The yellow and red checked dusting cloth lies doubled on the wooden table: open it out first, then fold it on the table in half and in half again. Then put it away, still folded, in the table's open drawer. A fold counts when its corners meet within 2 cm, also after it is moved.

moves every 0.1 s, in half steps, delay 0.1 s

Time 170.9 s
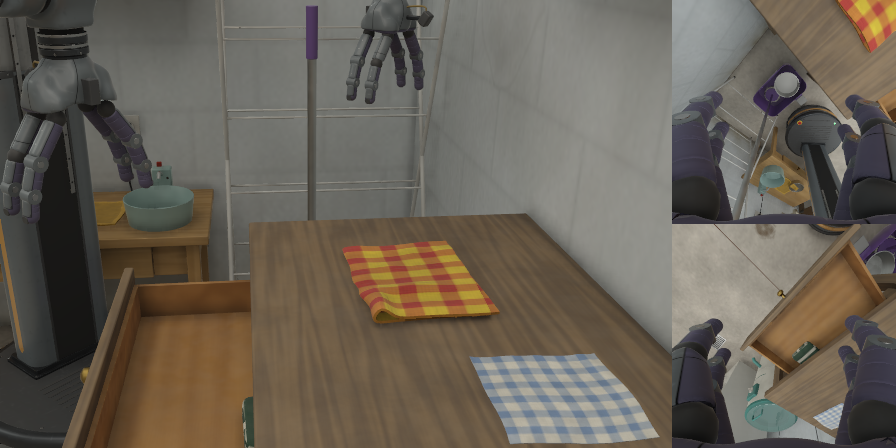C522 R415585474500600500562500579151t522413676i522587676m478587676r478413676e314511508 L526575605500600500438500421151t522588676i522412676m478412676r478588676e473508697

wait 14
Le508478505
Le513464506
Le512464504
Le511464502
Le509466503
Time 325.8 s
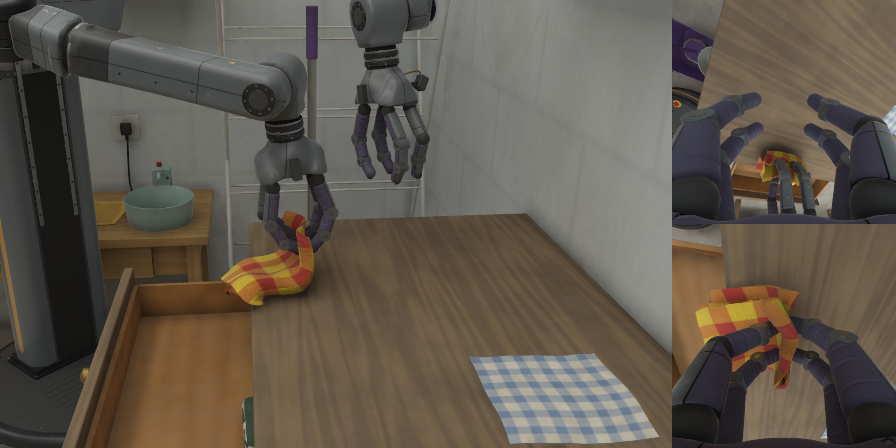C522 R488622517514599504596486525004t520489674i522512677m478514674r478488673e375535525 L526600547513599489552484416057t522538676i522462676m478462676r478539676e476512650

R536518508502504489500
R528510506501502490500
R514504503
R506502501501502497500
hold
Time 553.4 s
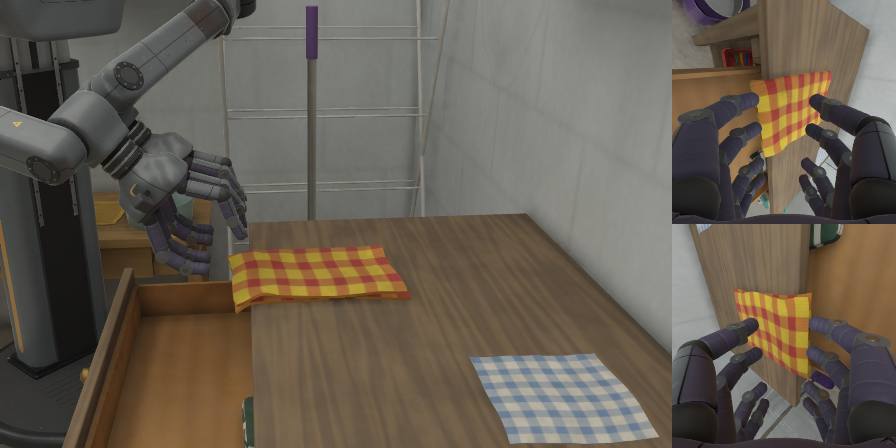C522 R455616501569572508428569491063t522459676i522541676m478541676r478459676e308543510 L452616530569572508571430509062t522541676i522459676m478460676r478540676e447528614

L500500500
hold
R498498501
hold
hold
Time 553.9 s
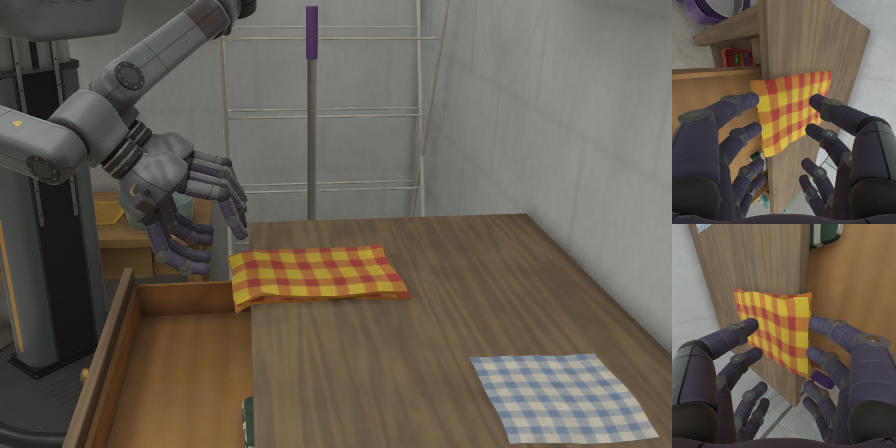C522 R455616501569572508428569492063t522459676i522541676m478541676r478459676e308543510 L452616530569572508571431509062t522541676i522459676m478460676r478540676e448528614

R501520502501496497500t500497500i500503500m500503500r500497500 L500520500501494497500t500503500i500498500m500497500r500503500
R504540502501490494500t500494500i500506500m500506500r500494500 L499540498502490496500t500506500i500494500m500494500r500506500
R507558503501488494500 L496556498502490496500m500494500r500506500
R510564505501490494500 L500562496500492496500
R516566506 L508566497500494496500
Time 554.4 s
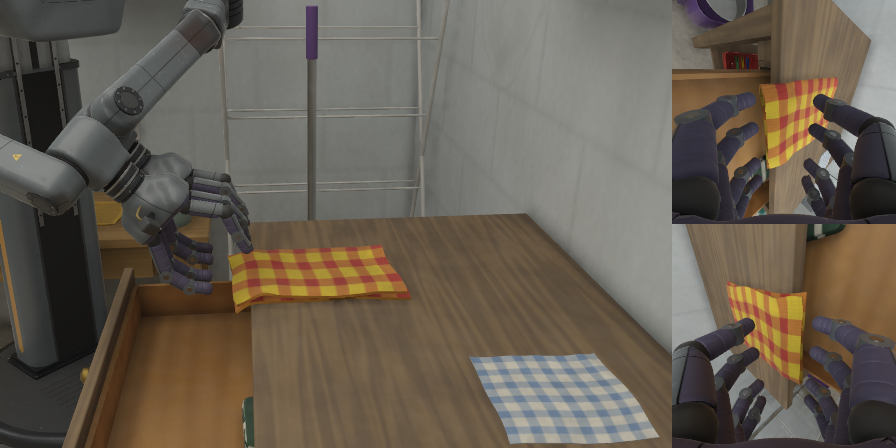C522 R456626502570570514431571487073t522454676i522546676m478546676r478454676e310548512 L452626530570570514569429513073t522546676i522454676m478454676r478546676e441533611

R522560505500500496500 L522560500500498496500
R535542506 L537542502
R548522507 L547522503
R547506506 L547510506
R535502506 L537502505
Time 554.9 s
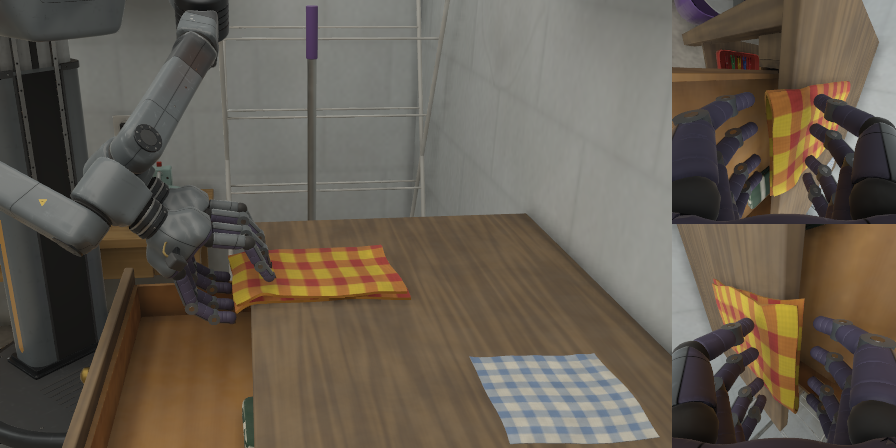C522 R466637504572568515433573487074t522454676i522547676m478547676r478454676e319558518 L461638530572568515567427514074t522546676i522453676m478453676r478547676e434539610

R518500502 L518498502
hold
hold
hold
hold
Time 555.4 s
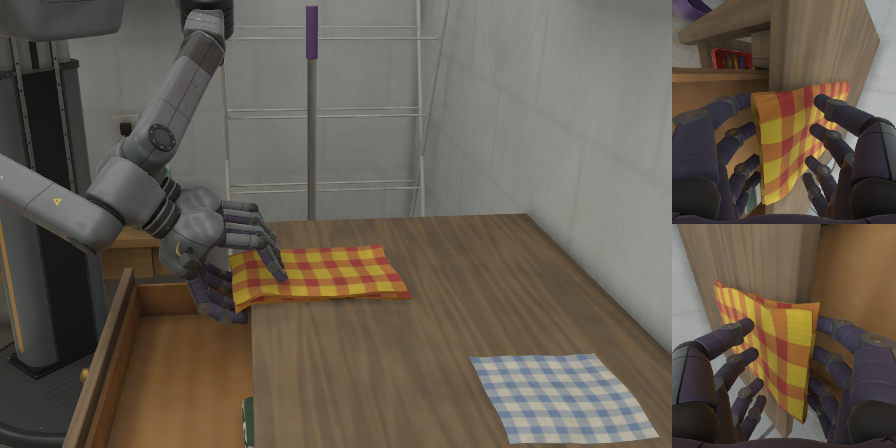C522 R469637504572568514433573487074t522454676i522547676m478547676r478454676e324559518 L464638530572568515567427514074t522546676i522453676m478453676r478547676e437539611

hold
L501500502
R501500502
L501498502
hold
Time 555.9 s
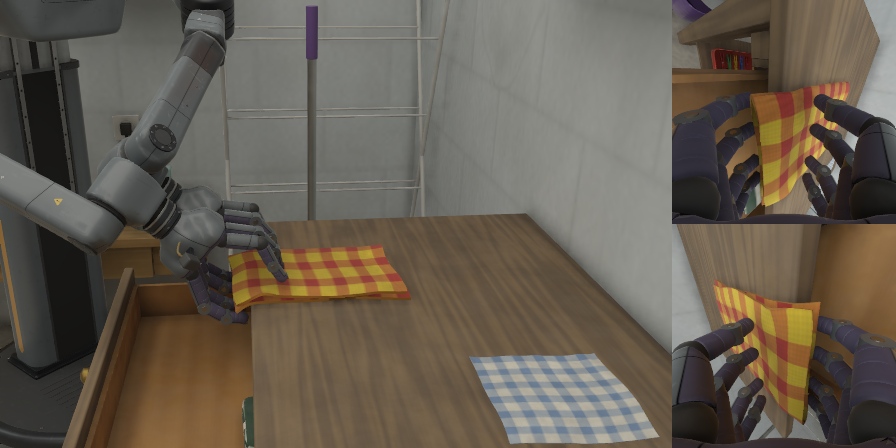C522 R469638504572568514433573487074t522454676i522547676m478547676r478454676e324559518 L464638531572568515567427514074t522546676i522453676m478453676r478547676e437539611

hold
L500500500
R500498500t500505500i500495500m500495500r500505500 Lt500495500i500505500m500505500r500495500
R503494501 L499496498
R503490501t500505500m500495500r500505500 L500490500t500495500i500505500m500505500r500495500
R503488501t500505500i500495500m500495500r500505500 L500486500t500495500i500505500m500505500r500495500
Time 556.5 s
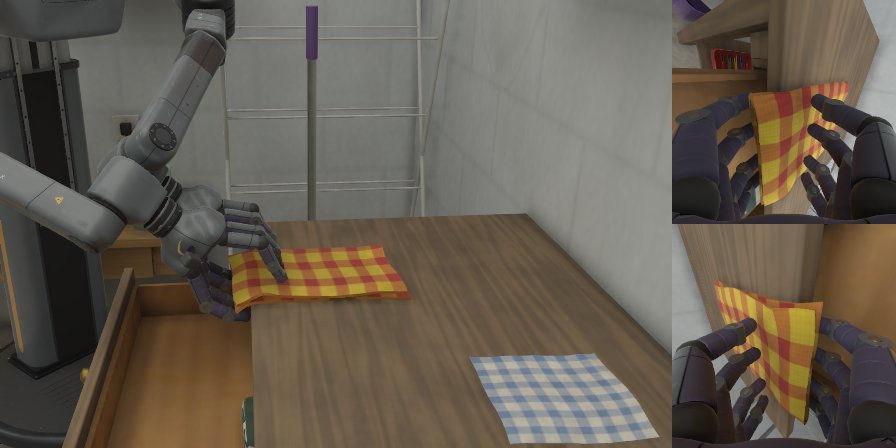C522 R470637504572568514433573487066t522458676i522543676m478543676r478457676e324559518 L464637531572568515567427514066t522542676i522457676m478457676r478543676e437539611

R500484500t500505500i500500501m500495500r500505500 L503484501t500495500i500505500m500505500r500495500
R498484501t500505500i500501500m500495500r500505500 L500484500t500496500i500505500m500505500r500495500
R497484499t500505500m500495500r500505500 L497486499t500496500i500505500m500505500r500495500
R497486499t500505500m500495500r500505500 L496488500t500496500i500505500m500505500r500495500
R497488499t500505500m500495500r500505500 L496488500t500496500i500506500m500506500r500495500
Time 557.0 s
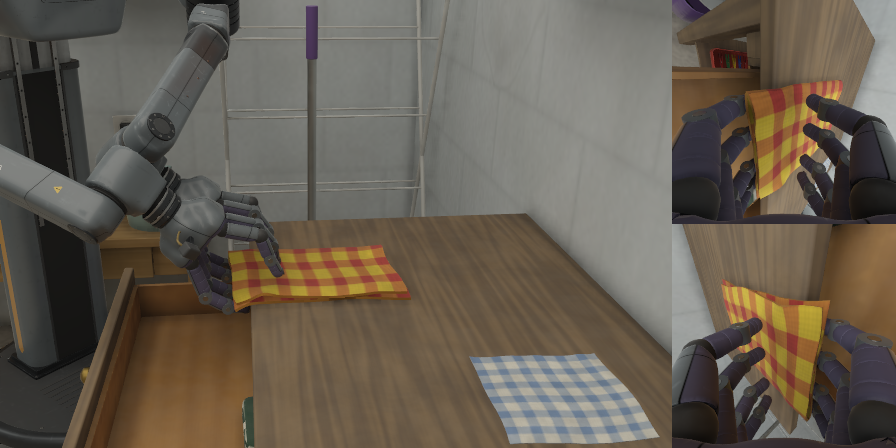C522 R469633504572568514433573487059t522465676i522543676m478536676r478464676e323557517 L464633530572568514567427514053t522536676i522464676m478464676r478536676e439537612

R497490499t500505500m500495500r500505500 L497488499t500496500i500506500m500506500r500495500
R497490499t500505500m500495500r500505500 L499490498t500496500i500506500m500506500r500495500
R498492501t500505500m500501500r500505500 L500494500t500496500i500506500m500506500r500495500
R500496500t500505500r500505500 L498496501t500496500i500506500m500506500r500495500
R500498500t500505500r500505500 L498496501t500496500i500506500m500506500r500495500
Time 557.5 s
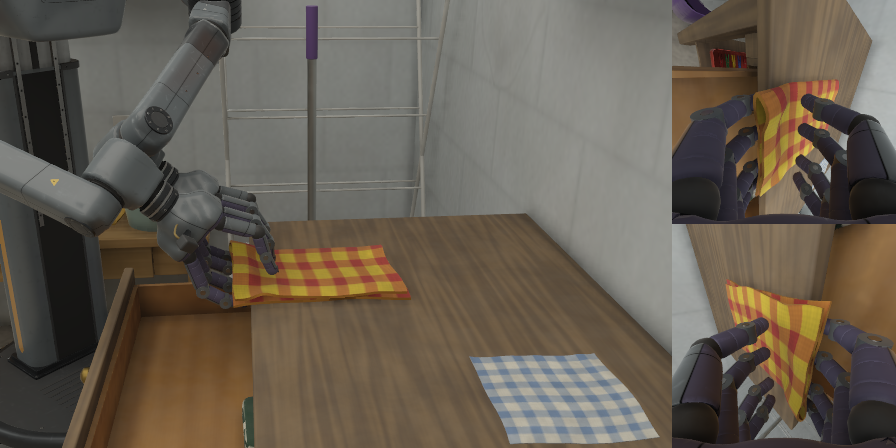C522 R469630504572568514433573487052t522472676i522543676m478532676r478471676e322555516 L463631530571568515567427514039t522530676i522472676m478472676r478530676e440536612

R500498500t500505500r500505500 Lt500496500i500506500m500506500r500495500
Rt500505500r500505500 Lt500496500i500506500m500506500r500495500
R497502499t500505500r500505500 L499500498t500496500i500506500m500506500r500495500
Rt500505500r500505500 L499502498t500496500i500506500m500506500r500495500
Rt500505500r500505500 Lt500496500i500506499m500506499r500495500
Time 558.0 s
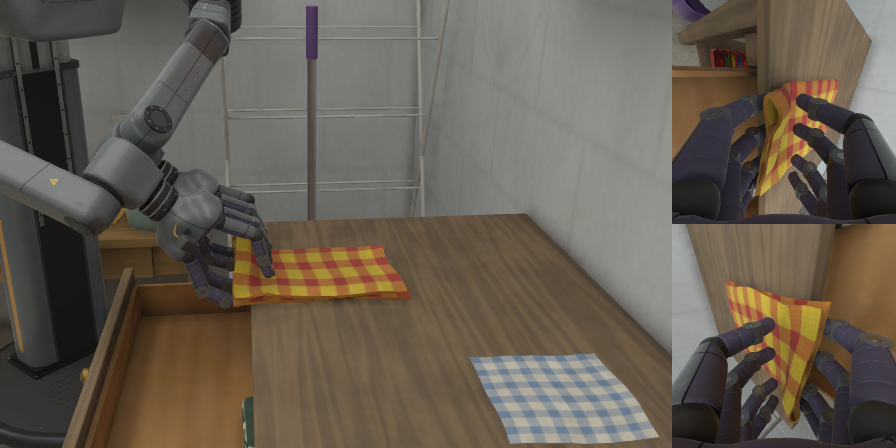C522 R468630504572568514433573487043t522481676i522543676m478534676r478479676e322555516 L463630530571568515567427514023t522523676i522481676m478481676r478522676e440535612

R500500500t500504500r500505500 L498502501t500496500i500506499m500506499r500495500
R497502499t500504500r500505500 L498502501t500496500i500505500m500506500r500495500
R497504499t500504500r500505500 L497504499t500496500i500504500r500495500
R496504498t500504500r500505500 L496504498t500496500i500504500m500504500r500495500
R496504500t500505500r500505500 L494504499t500496500i500505500m500505500r500495500
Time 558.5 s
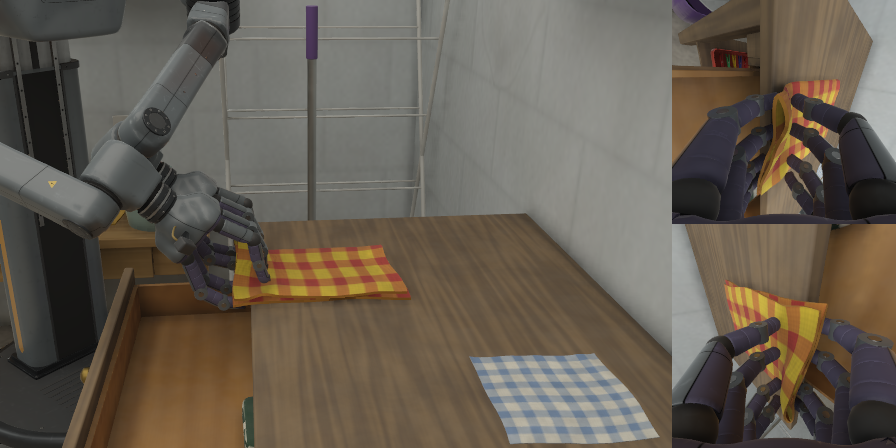C522 R468631504572568514433573487037t522488676i522543676m478534676r478486676e321556516 L463631530571568515567427514009t522517676i522488676m478489676r478515676e439536611

R496504500t500505500r500505500 Lt500496500i500505500m500506499r500494499
Rt500505500r500505500 L498502501t500495500i500505500m500507499r500493499
Rt500505500r500506500 L498502501t500495500i500506499m500508499
R500500500t500505500r500506500 Lt500494500i500507499m500503499r500497499
Rt500504500r500506500 Lt500492497i500512495m500513495r500487495
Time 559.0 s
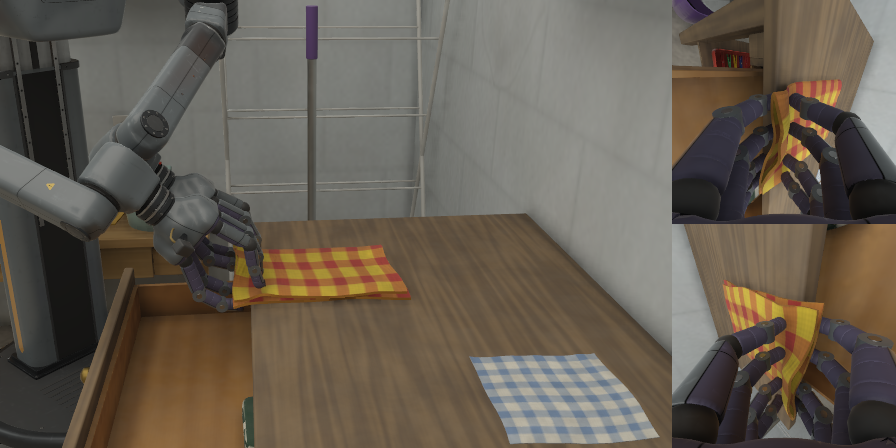C522 R467632504572568514433573487029t522495676i522543676m478534676r478493676e321556516 L462632530572568515567427514005t522514677i522490677m478490678r478514678e439536611

Rt500507496i500487498m500487497r500511494 Lt500478489i500531483m500532482r500467483
Rt500501500i500497500m500496500r500502500 Lt500466480i500546468m500547468r500452469
Ri500496501m500496501 Lt500463478i500550463m500551463r500448464
Ri500497501m500497501r500498502 Lt500464478
Lm500550463
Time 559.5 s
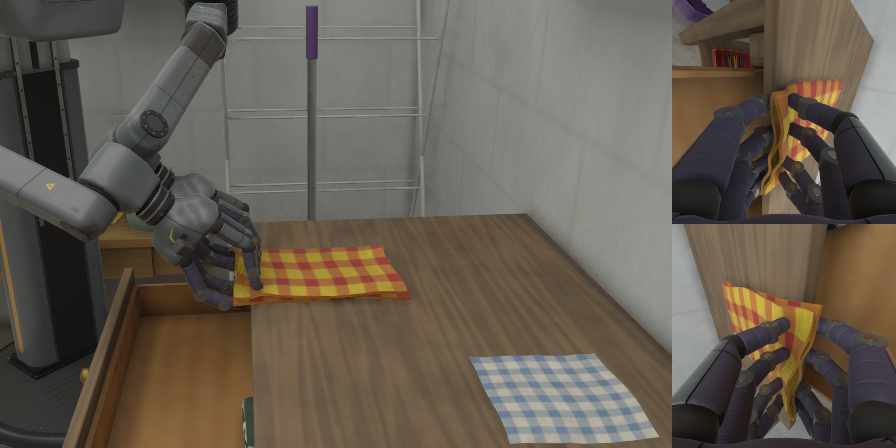C522 R467632504572568514433573487020t522499676i522538676m478529676r478498676e321556516 L462632530571568515567427514001t522512676i522492677m478492677r478513677e439536611

Ri500495500m500494500
Ri500495500m500495500
Ri500495500m500494500
Ri500495500m500494500
R500498500i500495500m500499499
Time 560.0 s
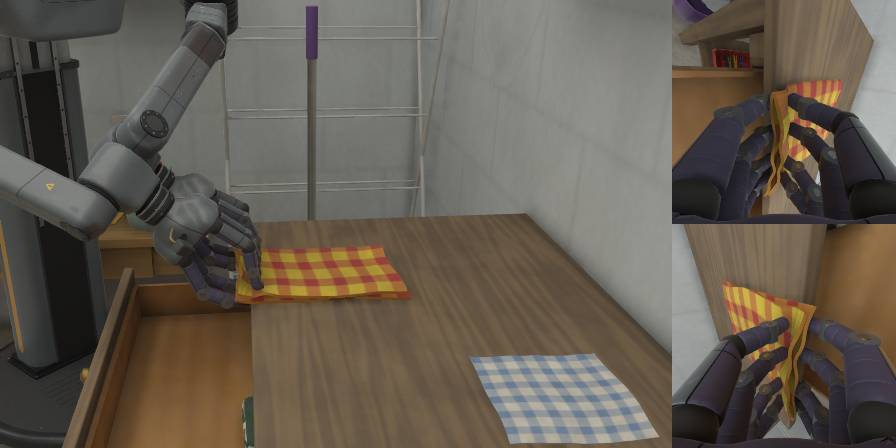C522 R467632504572568514433573487013t522498676i522531676m478524677r478497676e321556516 L462632530571568515567427514001t522512676i522492677m478491677r478513677e439536611

R500496500i500495500
R500496500i500495500
Rt500505497i500492498m500490497r500509496
R500498500
Rt500505498
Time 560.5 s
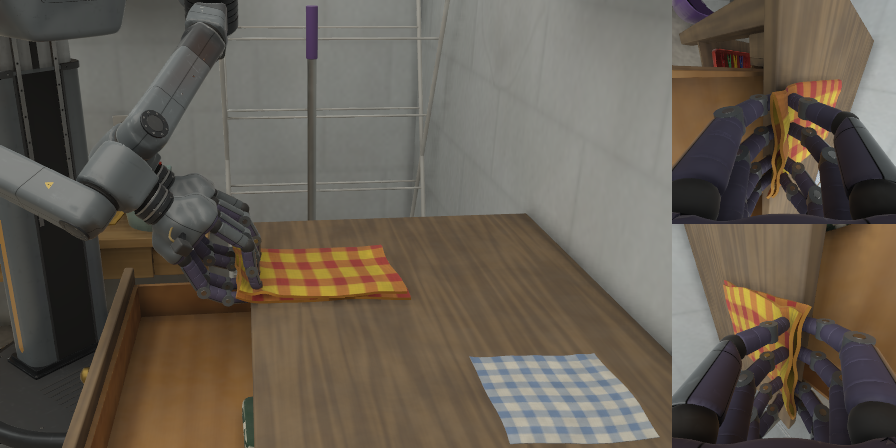C522 R467631503572568514433573487008t522500675i522526676m478523676r478498676e320556516 L462632530571568515567427514001t522512676i522492677m478491677r478513677e439536611

R501498502
hold
Ri500493498
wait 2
R498498501t500502499r500506497
R497496502t500493500i500494499m500494499r500497499
R498496501t500483501i500495500m500498500r500485500
R500496500t500480501i500497500m500499500r500482500
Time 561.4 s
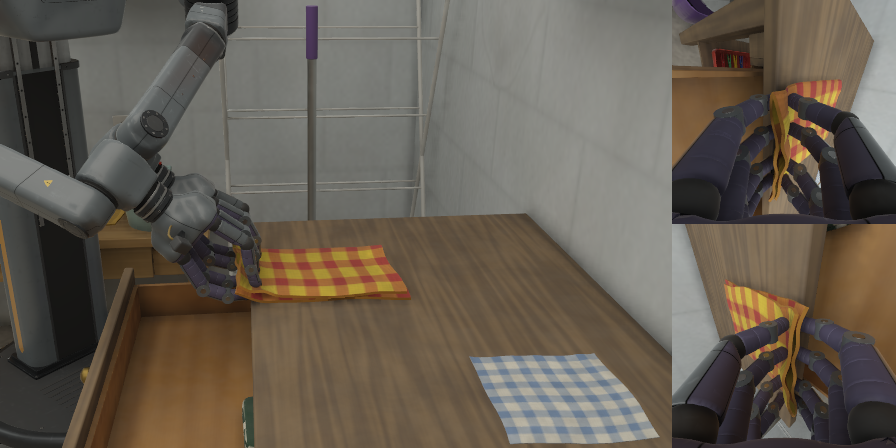C522 R466631504572568514433573487008t522496675i522524675m478521676r478495676e320555516 L462632530571568515567427514001t522512676i522492677m478491677r478513677e439536611

Rt500484501i500499501r500483500
Rt500493500m500501500r500491500
hold
hold
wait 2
R503498498504496502500
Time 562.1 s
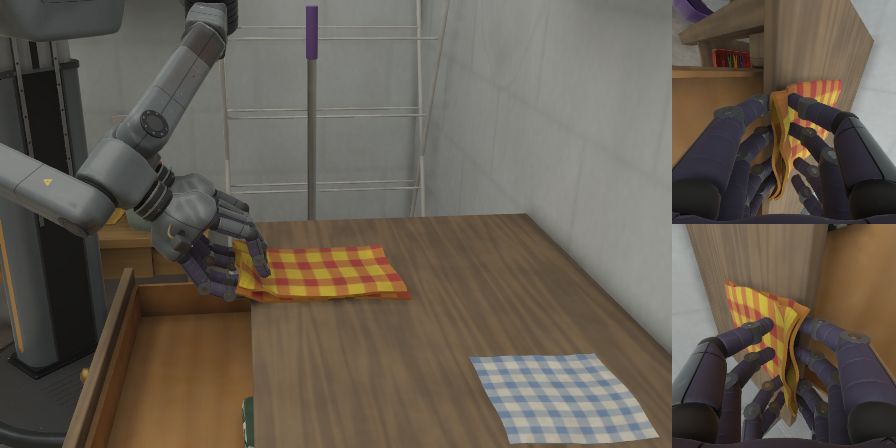C522 R466630504572568514433573487024t522478676i522522676m478521676r478478676e320555516 L462632530571568515567427514001t522512676i522492677m478491677r478513677e439536611

R507498496506494506500
R509496496
R508498502
R506500501
R507500500
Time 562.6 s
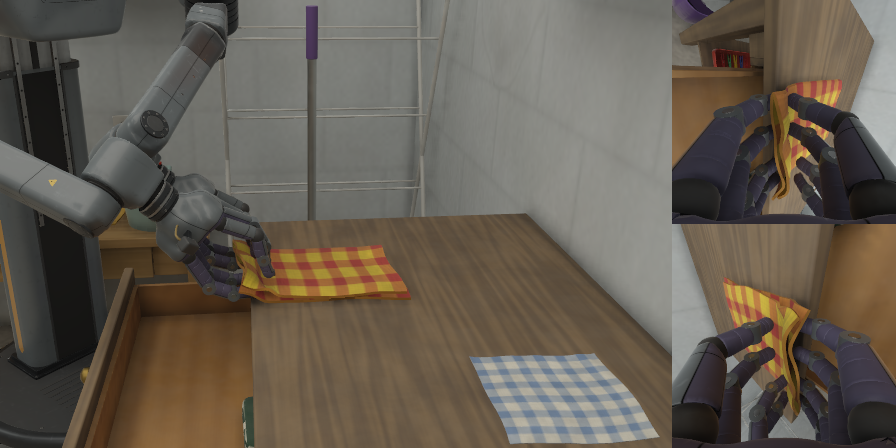C522 R468630503569570518432572487024t522478676i522522676m478521676r478478676e323555516 L462632530571568515567427514001t522512676i522492677m478491677r478513677e439536611

R507500500
hold
R503498501
R501498502
hold
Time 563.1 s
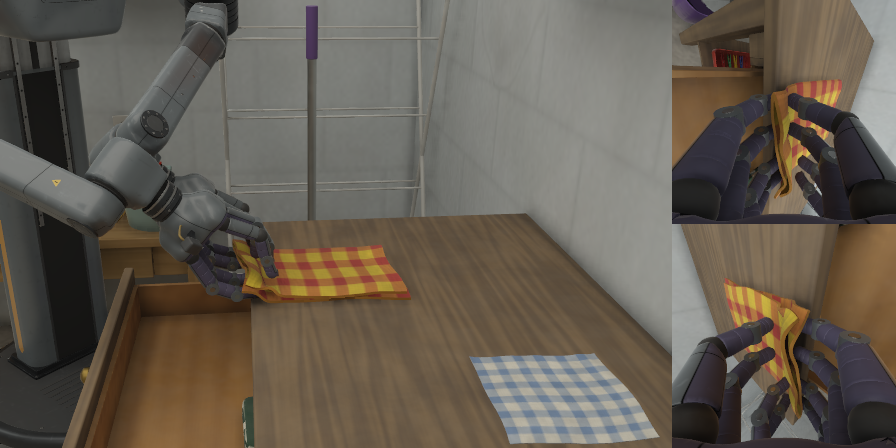C522 R469630503570570518432572487024t522478676i522522676m478521676r478478676e324555516 L462632530571568515567427514001t522512676i522492677m478492677r478513677e439536611

hold
hold
hold
R493500500497502499500t500493500i500506500m500507500r500494500
R486502500496504498500t500485500i500515500m500515500r500486500
R481508500497502499500t500483500i500517500m500518500r500483500
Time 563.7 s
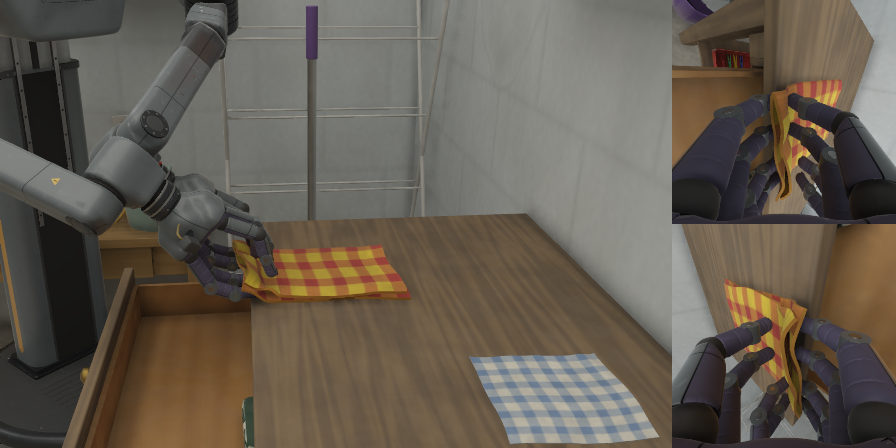C522 R469630503570569516432572487031t522475676i522524676m478524676r478475676e323555516 L462632530571568515567427514001t522512676i522492677m478491677r478513677e439536611

R480512499i500516500
R483520499i500513500
R490520499i500504500
R496518500
R499516503i500498500
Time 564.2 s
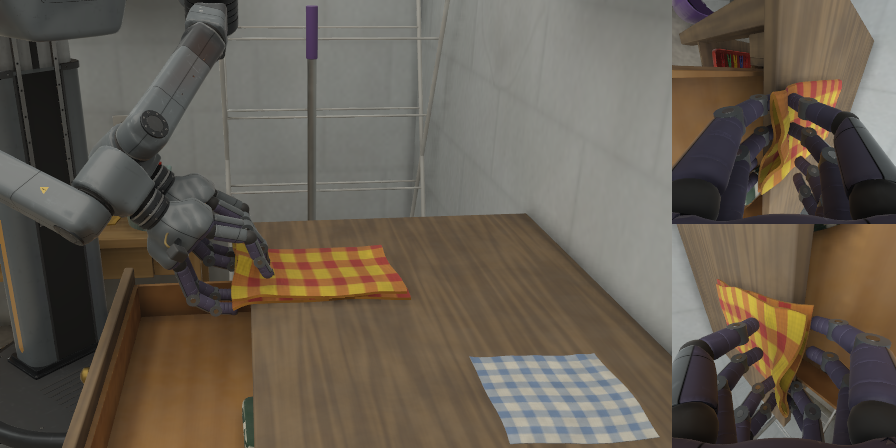C522 R464634503570570516432572486062t522460676i522542676m478540676r478460676e320556516 L462632530571568515567427514001t522512676i522492677m478491677r478513677e439536611

R504516502
R508516502i500499500
R510512501
R511508502
R510506501
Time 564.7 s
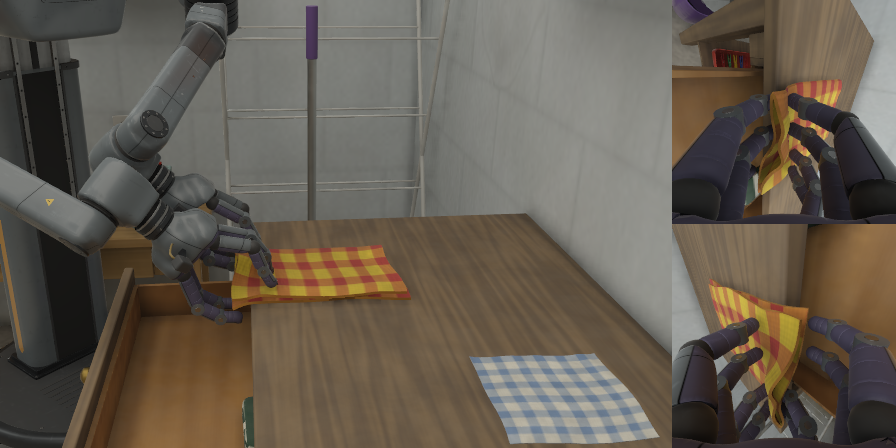C522 R466638503570570516432572487061t522460676i522540676m478540676r478460676e322558518 L462632530571568515567427514001t522512676i522492677m478491677r478513677e439536611

R507506500
R506506501
R503508501
R501508502
R500506500
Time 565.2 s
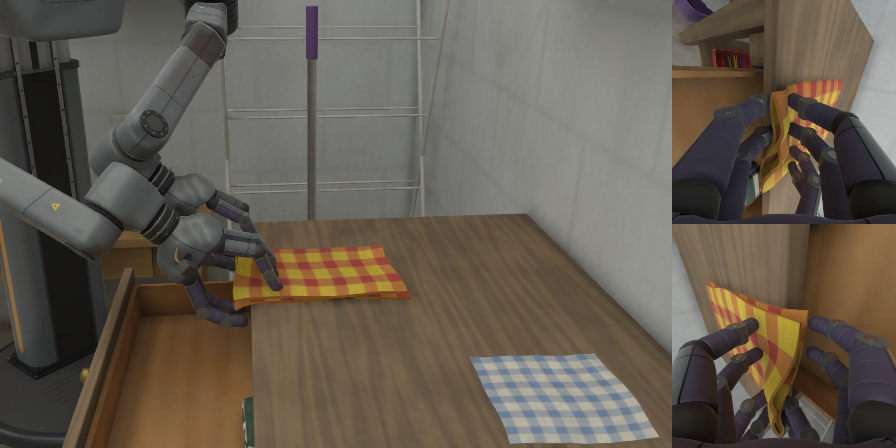C522 R468640503570569516432572487061t522460676i522540676m478540676r478460676e325559519 L462632530571568515567427514001t522512676i522492677m478491677r478513677e439536611

R497504499
R496504500 L497502499
R493504500 L494502499
R490504499 L492502498
R487504499 L492502498
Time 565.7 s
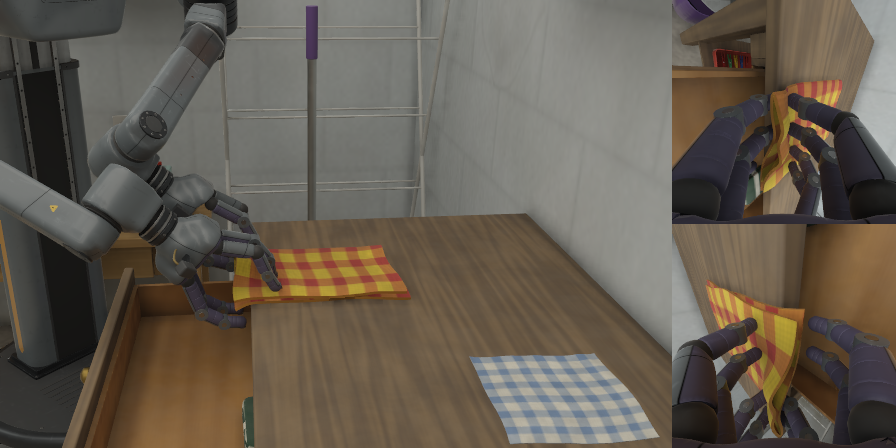C522 R467640503570569515432572486063t522458676i522540676m478540676r478459676e324560519 L461632530571568515567427514001t522512676i522492677m478491677r478513677e438537611

R486502500t500503499r500502500 L493502500
R488502500 L494502502
R491504501t500503499r500503500 L496502500
Rt500503500
hold
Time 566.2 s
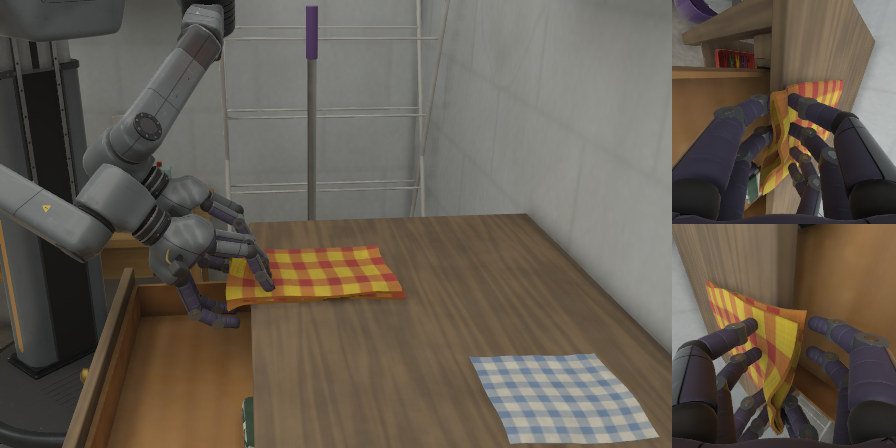C522 R465640503571569515432572486062t522459676i522540676m478540676r478459676e321559519 L459633530571568515567427514001t522512676i522492677m478491677r478513677e437537610

R497504499 L500500500
Rt500503500r500503499
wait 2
R495496503504500502500r500503500
R493488504509500503500t500503499
R490486507514500503500
R487490509517500504500r500499500
R485498507514500503500t500499500r500498500
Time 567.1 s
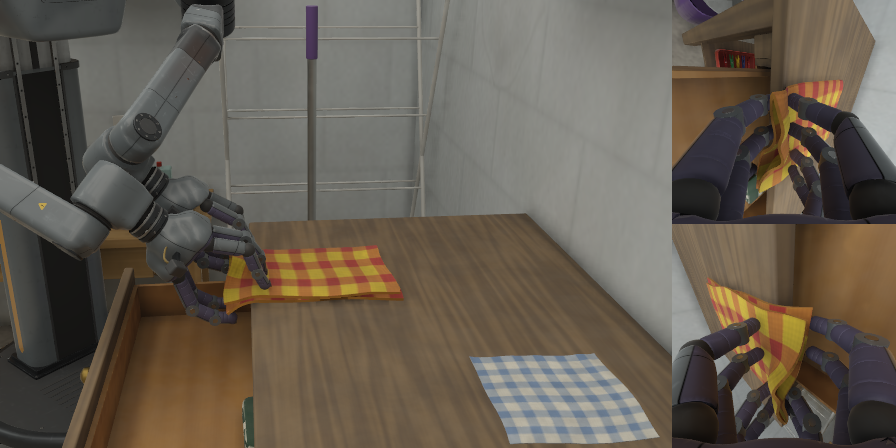C522 R463638504569569520431572491059t522462675i522540676m478540676r478462676e320558518 L459633530571568515567427514001t522512676i522492677m478491677r478513677e437537610

R489504505508500502500t500498501
R495510503t500498501 L500500500
R500512500
R502508499
R501506497
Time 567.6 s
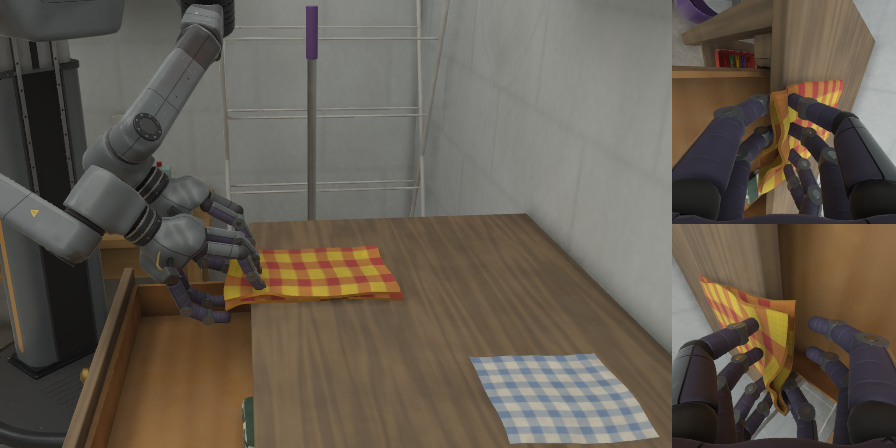C522 R461639505569569524430571496061t522460676i522540676m478540676r478460676e320559519 L459633530571568515567427514001t522512676i522492677m478491677r478513677e437537610

R501506494
R502504492501500502500
R501504490
R501504490
R501502490t501503499
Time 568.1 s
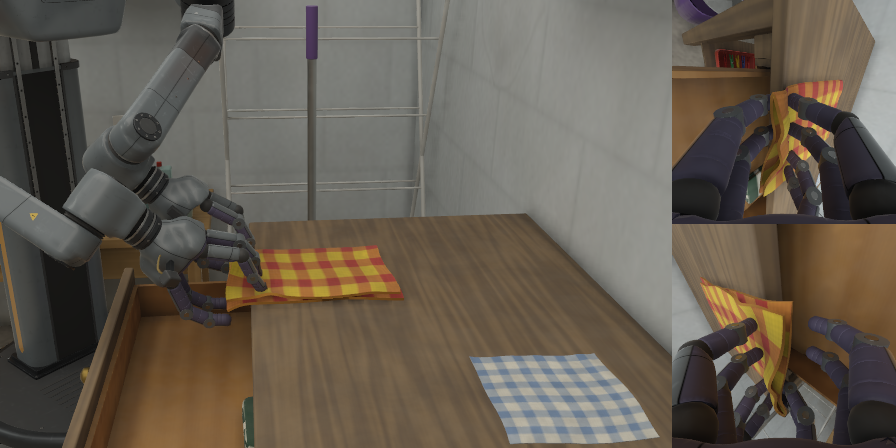C522 R461640504569568525430571496063t522458676i522540676m478540676r478460676e321560519 L459633530571568515567427514001t522512676i522492677m478491677r478513677e437537610

R501502490
R500500488t501504499
R500498488
R501498490
R501496494t500503500
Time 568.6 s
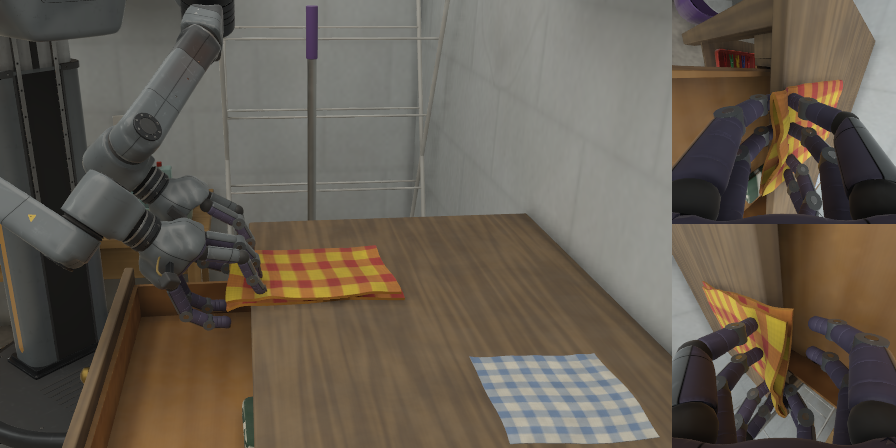C522 R461639501568569525430571496062t522459676i522540676m478540676r478460676e322560519 L459633530571568514567427514001t522512676i522492677m478491677r478513677e437537610

R500494496t500503500
R501494497
R503490501
R505488504
Rt500499500
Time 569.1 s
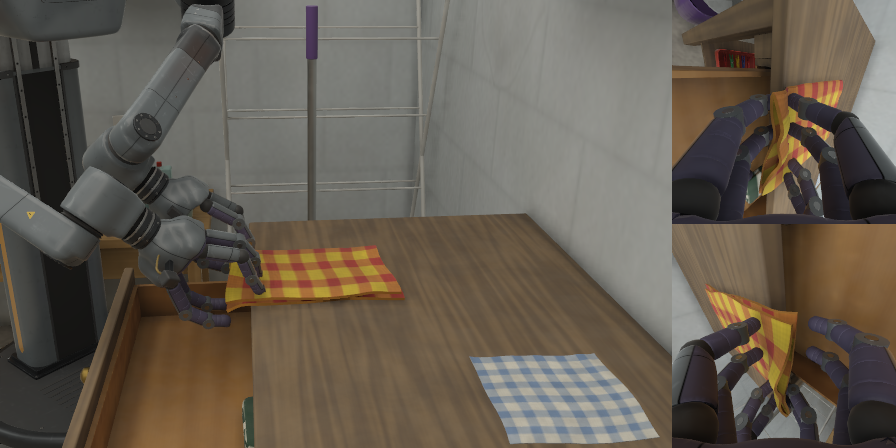C522 R462638501568569525430571496059t523462676i522540676m478540676r478460676e322559518 L459633530571568515567427514001t522512676i522492677m478491677r478513677e437537610

R501496502t500498500
R501498502
hold
hold
R505502504496500498500
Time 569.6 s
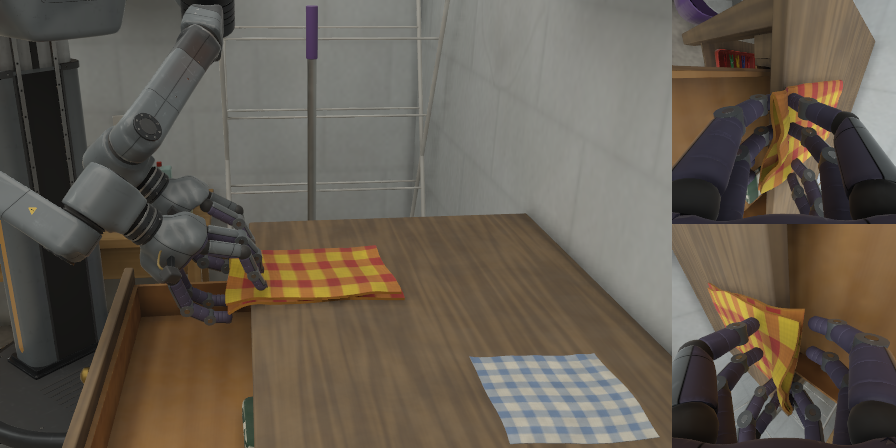C522 R462637501568569525430571496061t523461676i522540676m478540676r478460676e322558518 L459633530571568515567427514001t522512676i522492677m478491677r478513677e437537610

R511504510492500498500
R516504514489498498500
R520502513489498498500
R518500512489500498500
R514496507492500498500
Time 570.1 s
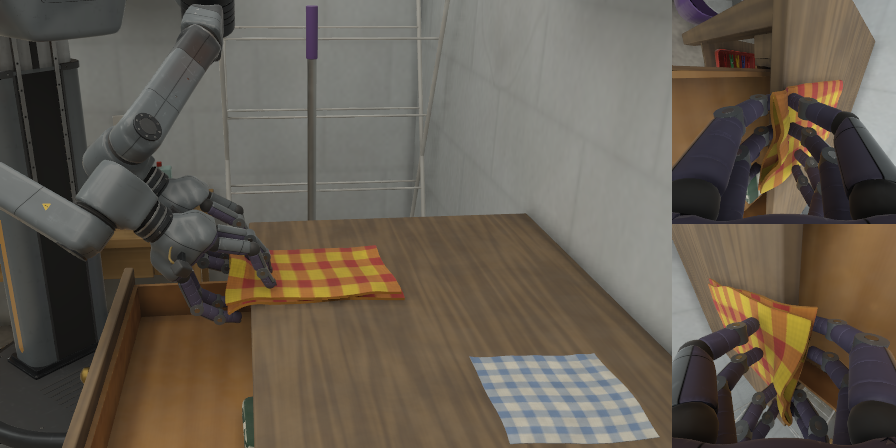C522 R465638503569569520431572490061t523460676i522540676m478540676r478460676e323559518 L459633530571568515567427514001t522512676i522492677m478491677r478513677e437537610

R507496503
hold
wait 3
R498498501t500504500i500495500m500495500r500505500
R498494501
R497492499t500504500i500495500m500495500
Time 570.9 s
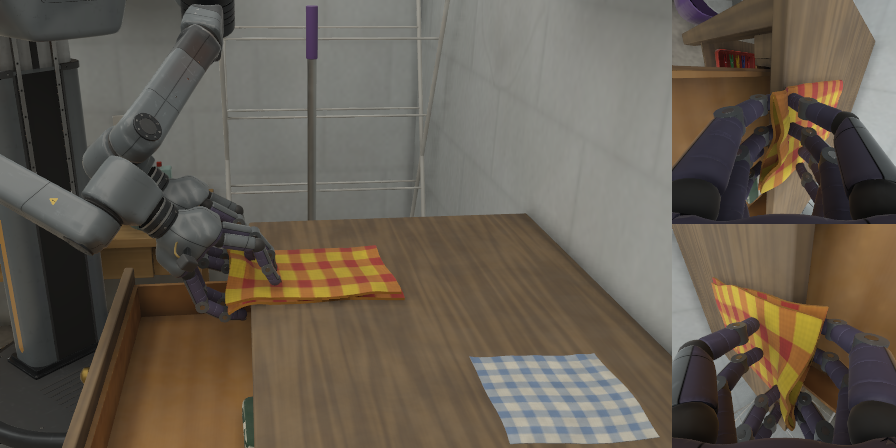C522 R467637504570569518432572488059t523461676i522539676m478540676r478461676e324558518 L459633530571568515567427514001t522512676i522492677m478491677r478513677e437537610

R497490499497500499500t500504500i500495500m500495500r500505500
R496488500t500504500i500495500m500495500r500505500
R496488500500500500500t500504500i500495500m500495500
R497490499t500504500i500495500m500495500r500505500
R497492499t500504500i500495500m500495500r500504500
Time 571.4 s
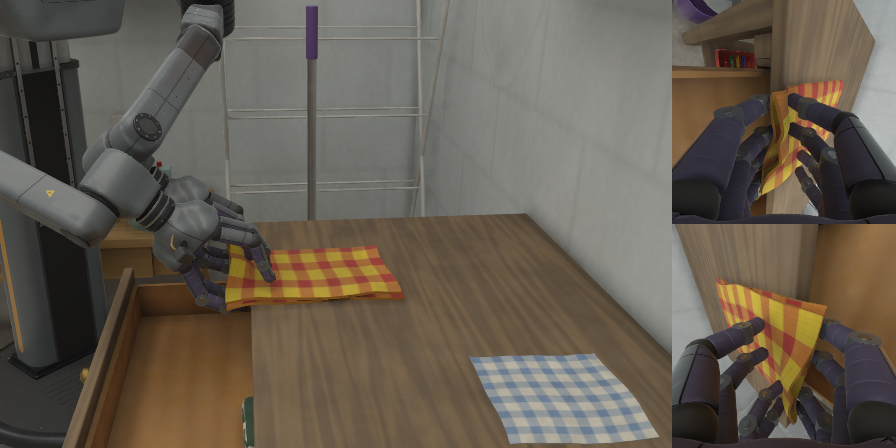C522 R466634504570569517432572487045t523468676i522532676m478532676r478469676e322557517 L459633530571568515567427514001t522512676i522492677m478491677r478513677e437537610

R497492499t500504500i500495500m500495500r500504500
R496492498t500504500i500495500m500495500r500504500
Rt500504500i500495500m500495500r500504500
R497498499t500504500i500495500m500495500r500504500
R498500501t500504500i500495500m500495500r500504500
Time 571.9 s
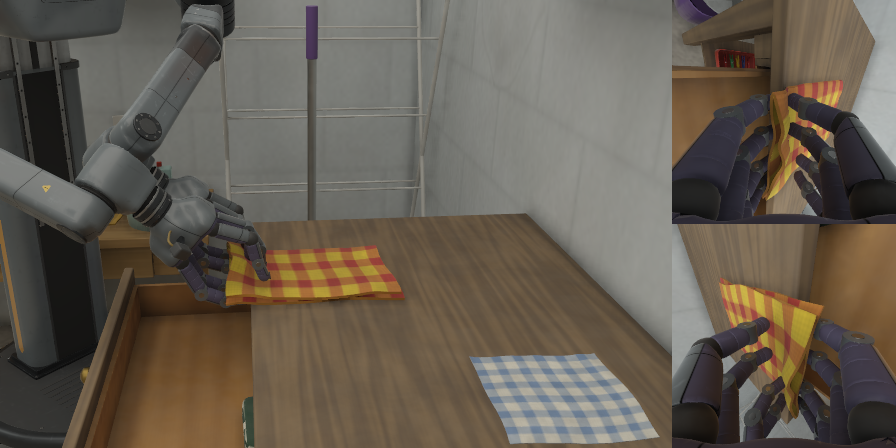C522 R465632503570569517432572487031t523474676i522524676m478525676r478475676e321556516 L459633530571568515567427514001t522512676i522492677m478491677r478513677e437537610

R498502501t500504500i500495500m500495500r500504500
R498502501t500504500i500494500m500495500r500504500
Rt500504500i500494500m500495500r500504500
R497502499t500504500i500494500m500495500r500504500
Rt500504500i500499499m500495500r500504500
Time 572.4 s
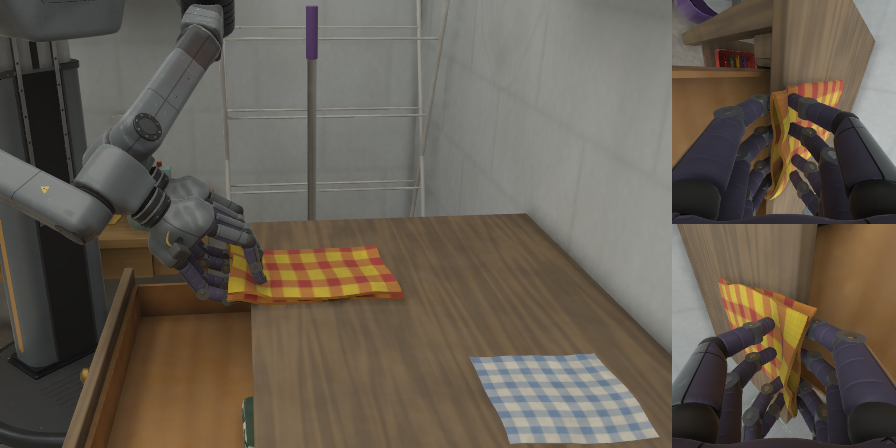C522 R465633503570569517432572487017t523481676i522517676m478517676r478480676e320556516 L459633530571568515567427514001t522512676i522492677m478491677r478513677e437537610

R498504501t500504500m500495500r500504500
Rt500504500m500495500r500504500
Rt500504500i500501500m500495500r500504500
R500500500t500504500m500495500r500505500
Rt500504501m500494500r500505500
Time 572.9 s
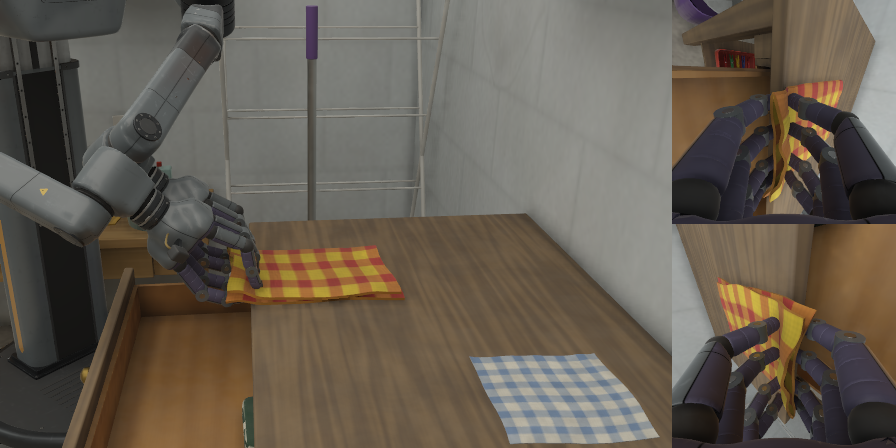C522 R465633503570569517432572487010t523487676i522516675m478511676r478485676e320556516 L459633530571568515567427514001t522512676i522492677m478491677r478513677e437537610

Rt500504500m500493499r500506499
Rt500505500m500492499r500507499
Rt500506499m500496498r500504498
Rt500506499
Rt500507499r500504498
Rt500507497i500490497m500486495r500514495
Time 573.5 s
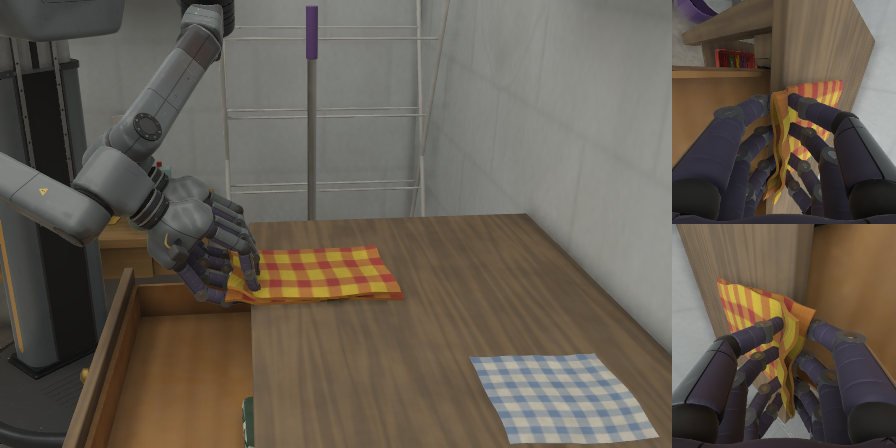C522 R465633503570569517432572487006t522492677i522518676m478510677r478485677e320556516 L459633530571568515567427514001t522512676i522492677m478491677r478513677e437537610

Rt500520489i500471487m500468483r500532484
Rt500521488i500469485m500466481r500533483
Rt500521488m500466481r500534482
Rt500522488i500470485m500465480
R500494500499500503500t500522487i500469484m500464479r500535481 L501494502501502502500
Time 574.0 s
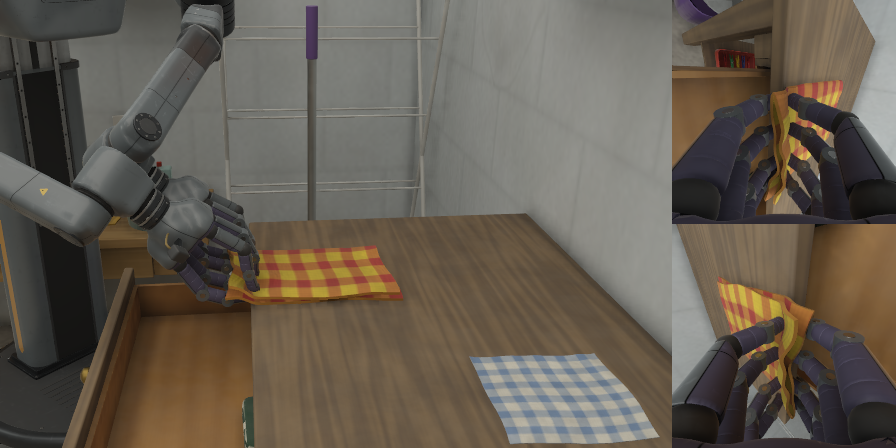C522 R465633503570569517432572487002t522494676i522515675m478508677r478487677e320556516 L459633530571568515567427514001t522512676i522492677m478491677r478513677e437537610

R501480502498500508500t500523487i500468483m500463478r500536480 L504480502498504508500
R507460503494500513500t500524486i500467482m500462477r500537479 L505466504496506517500
R509444503493502519500i500466481r500538478 L508452505495508522500
R509434503493502526500t500525485i500465481m500460475r500539477 L509442506494508528500
R508432505493502533500t500526484i500464480r500540476 L510434505492506532500
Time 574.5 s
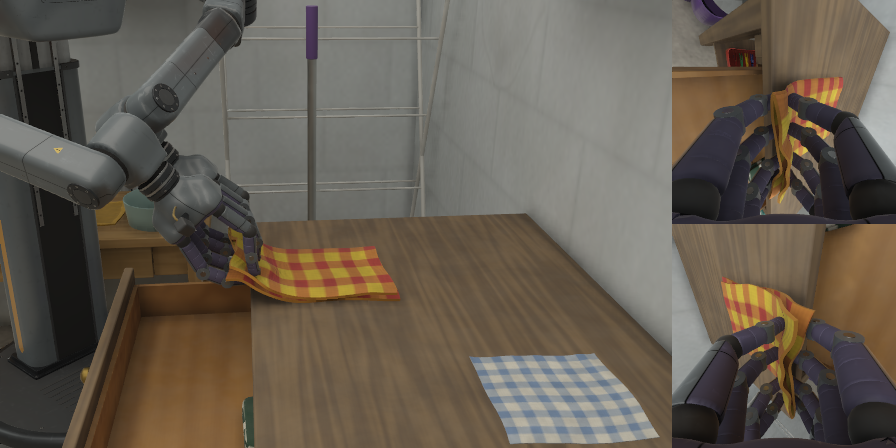C522 R465626504563576514425565485002t522494676i522515675m478508677r478487677e322549512 L460626530564576510575435512001t522512676i522491677m478491677r478512677e448532616

R509432503494502535500i500463479m500459473r500541475 L512432504494504535500
R509434503495502537500t500527483i500462478m500458472 L512434504495502537500
R509434503496504538500t500528483i500461478m500457472r500542474 L512434504495502537500
R509434503496504538500i500460477m500456471r500543473 L510434505495502537500
R508436505496502538500t500529482i500459476m500455470r500544472 L509436503495504537500r500450465
